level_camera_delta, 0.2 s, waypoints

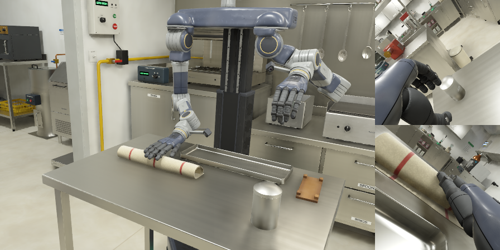R -63 467 1046, -23 88 -41, -43 -47 -77, 30, tips 55 104 74, 26 143 97, 4 155 100, -18 145 98, -40 124 84. L 270 223 865, -18 94 -28, 50 34 80, 49, tips 15 -14 124, 21 -79 125, 4 -79 126, -12 -80 122, -28 -81 109. Base. Camera 448, 1 28 96, 100 -3 0

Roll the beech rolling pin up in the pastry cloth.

R509499516500500500501t501500500i500500500m500500500r500500500l501499501 L500500500500500500499t500500500i500499500m500499500r499500500l500500500 B500500500
